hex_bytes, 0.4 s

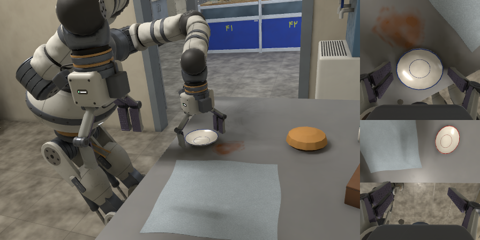R -148 259 479, 0 100 0, -37 0 -93, 120. L 11 435 803, 0 100 0, -86 0 -52, 120. Camera 446, -5 42 91, 99 12 0

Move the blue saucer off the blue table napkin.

8008008008008008000008017FF80E800800800400
